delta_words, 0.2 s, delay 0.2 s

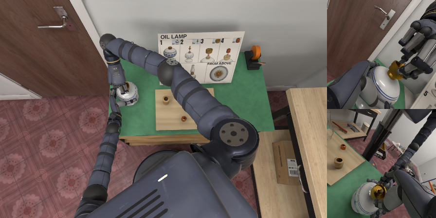R -193 864 383, 0 100 -3, 17 -3 -98, 41, tips 15 18 124, 24 73 125, 7 75 125, -10 43 56, -22 42 51. L -199 946 382, 62 26 74, 76 0 -65, 96, tips 15 18 119, 22 -107 123, 4 -109 123, -12 -106 122, -28 -104 103. Base. Camera 1753, 0 96 29, 100 0 0

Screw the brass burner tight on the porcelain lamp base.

R left 1 down 6 near 1 close 15t502524495i499489498m500489497r500500500l500500500 L away 1 tipaway 0t499497501i500506502m500500500r500500500l500499499 B500500500
